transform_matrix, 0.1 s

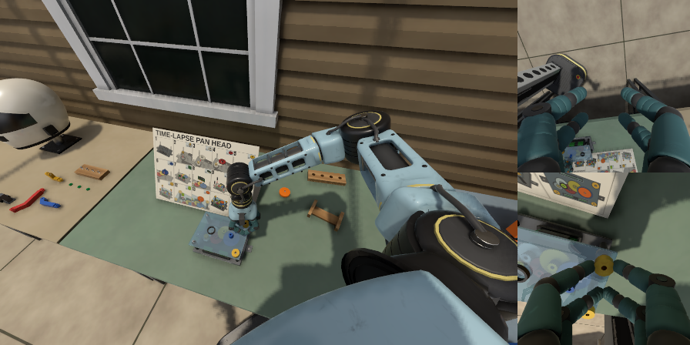R 383 -139 90, -12 5 -99, -49 -87 2, 18, tips 18 -17 130, 19 17 130, -19 5 127, -19 -7 127. L 236 473 371, 0 0 -100, 82 57 0, 40, tips 19 28 131, 19 -28 131, -19 -28 131, -19 27 131. Base. Head -30 48. Camera 119 -38 675, 58 -34 -74, -50 -87 0
right matrix: 0.866 -0.486 -0.117 0.383 -0.484 -0.874 0.046 -0.139 -0.125 0.017 -0.992 0.090; gripper: 0.018; thumb: 0.018 -0.017 0.130; index: 0.019 0.017 0.130; middle: -0.019 0.005 0.127; ring: -0.019 -0.007 0.127
left matrix: -0.573 0.820 0.004 0.236 0.820 0.573 -0.002 0.473 -0.003 0.002 -1.000 0.371; gripper: 0.040; thumb: 0.019 0.028 0.131; index: 0.019 -0.028 0.131; middle: -0.019 -0.028 0.131; ring: -0.019 0.027 0.131
base: 0.000 0.000 0.000
head: -0.524 0.838

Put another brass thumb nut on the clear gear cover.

right matrix: 0.406 -0.912 -0.059 0.391 -0.906 -0.410 0.102 -0.131 -0.117 0.012 -0.993 0.090; gripper: 0.003; thumb: 0.019 -0.005 0.126; index: 0.019 -0.002 0.122; middle: -0.019 -0.002 0.123; ring: -0.019 0.000 0.124
left matrix: -0.573 0.820 0.002 0.236 0.820 0.573 -0.002 0.473 -0.003 0.001 -1.000 0.371; ring: -0.019 0.029 0.131
